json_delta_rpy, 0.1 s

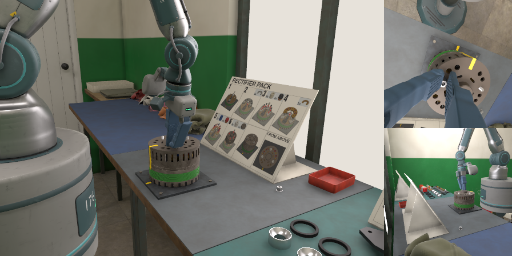R 360 160 135, -9 20 -98, -42 88 22, 10. Camera 328 -632 399, 10 96 -27, 99 -11 0

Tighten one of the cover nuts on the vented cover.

{"arm": {"position": {"x": 0.2, "y": 0.6, "z": 0.1}, "rotation": {"roll": 0.2, "pitch": 0.0, "yaw": -2.2}, "grip": 0.09}}
